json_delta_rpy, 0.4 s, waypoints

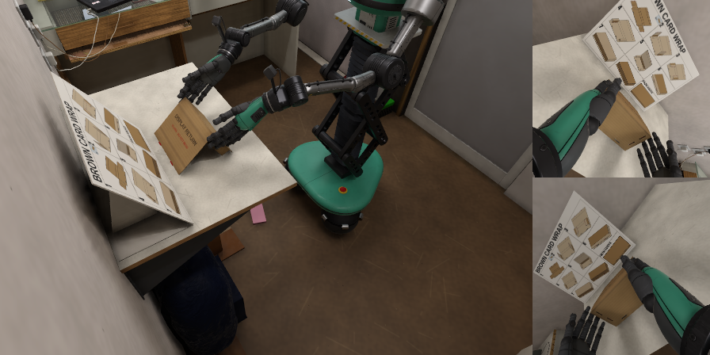R 702 61 1070, 42 88 -22, 78 -47 -41, 30, tips 56 104 74, 27 143 97, 5 154 102, -17 145 98, -40 123 85. L 708 149 1070, 42 -88 -22, -78 -47 41, 31, tips 55 -104 74, 26 -144 96, 4 -155 101, -17 -145 97, -40 -123 85. Base. Camera 1004 879 1694, -34 -55 -77, -85 53 -1

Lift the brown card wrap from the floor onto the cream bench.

{"right": {"position": {"x": -22.2, "y": -20.4, "z": 3.0}, "rotation": {"roll": 0.2, "pitch": 0.2, "yaw": 0.0}, "thumb": {"thumb_x": 0.0, "thumb_y": 0.0, "thumb_z": -0.1}, "index": {"index_x": 0.0, "index_y": -0.1, "index_z": 0.1}, "middle": {"middle_x": -0.6, "middle_y": -0.7, "middle_z": 0.7}, "ring": {"ring_x": -0.1, "ring_y": -0.3, "ring_z": 0.2}, "little": {"little_x": 0.0, "little_y": -0.3, "little_z": -0.6}}, "left": {"position": {"x": -25.2, "y": 8.9, "z": 3.6}, "rotation": {"roll": 0.1, "pitch": 0.3, "yaw": 0.0}, "grip": 0.30, "thumb": {"thumb_x": 0.8, "thumb_y": 0.1, "thumb_z": 0.1}, "index": {"index_x": 0.0, "index_y": 0.1, "index_z": 0.1}, "middle": {"middle_x": 0.0, "middle_y": 1.4, "middle_z": 0.5}, "ring": {"ring_x": 0.3, "ring_y": 0.5, "ring_z": 0.5}, "little": {"little_x": 0.0, "little_y": -0.1, "little_z": -0.1}}, "base": {"forward": -0.1, "left": -0.1, "turn_left": 0.0}}
